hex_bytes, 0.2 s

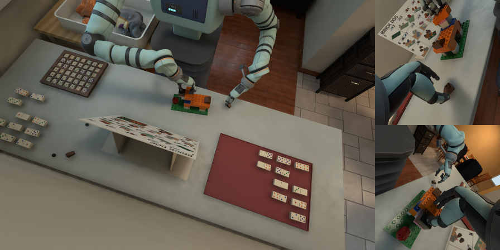R 38 724 483, -3 100 0, 99 3 -14, 31, tips 13 18 104, 18 63 105, 3 61 106. L 273 809 484, -3 100 -2, 73 3 68, 25, tips 13 -14 104, 12 -65 105, 5 -37 62. Base. Camera 1597, 6 92 39, 100 -6 0

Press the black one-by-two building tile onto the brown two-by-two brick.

8017DC78B8187F6803A078008008007FF7E98028008008007F27D9892800800800C908007CD800800833800800800800800800800
